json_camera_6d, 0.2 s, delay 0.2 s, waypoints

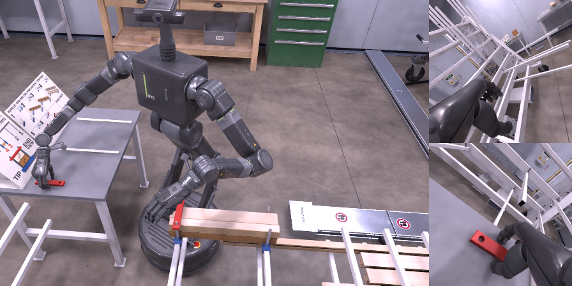R -833 198 1631, -2 75 66, -7 66 -75, 47, tips 15 16 124, 24 78 126, 6 78 125, -10 41 66, -21 39 59. L -183 240 1100, -31 82 48, 81 -4 59, 60, tips 15 -9 124, 21 -84 125, 4 -84 125, -12 -85 122, -27 -87 109. Base. Camera 1261, 2 -75 -66
{"right": {"position": [-0.833, 0.198, 1.631], "rotation": [0.998, 0.059, -0.039, -0.068, 0.660, -0.748], "gripper": 0.047, "thumb": [0.015, 0.016, 0.124], "index": [0.024, 0.078, 0.126], "middle": [0.006, 0.078, 0.125], "ring": [-0.010, 0.041, 0.066], "little": [-0.021, 0.039, 0.059]}, "left": {"position": [-0.183, 0.240, 1.100], "rotation": [-0.500, -0.571, 0.651, 0.808, -0.038, 0.588], "gripper": 0.060, "thumb": [0.015, -0.009, 0.124], "index": [0.021, -0.084, 0.125], "middle": [0.004, -0.084, 0.125], "ring": [-0.012, -0.085, 0.122], "little": [-0.027, -0.087, 0.109]}, "base": [0.000, 0.000, 0.000]}

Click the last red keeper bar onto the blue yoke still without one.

{"right": {"position": [-0.834, 0.199, 1.631], "rotation": [0.997, 0.063, -0.038, -0.070, 0.659, -0.749], "gripper": 0.035, "thumb": [0.015, 0.022, 0.124], "index": [0.024, 0.070, 0.126], "middle": [0.006, 0.072, 0.125], "ring": [-0.010, 0.041, 0.065], "little": [-0.021, 0.039, 0.060]}, "left": {"position": [-0.183, 0.239, 1.100], "rotation": [-0.500, -0.571, 0.651, 0.808, -0.037, 0.588], "gripper": 0.060, "thumb": [0.015, -0.009, 0.124], "index": [0.021, -0.084, 0.125], "middle": [0.004, -0.084, 0.125], "ring": [-0.012, -0.085, 0.122], "little": [-0.027, -0.087, 0.109]}, "base": [0.000, 0.000, 0.000]}
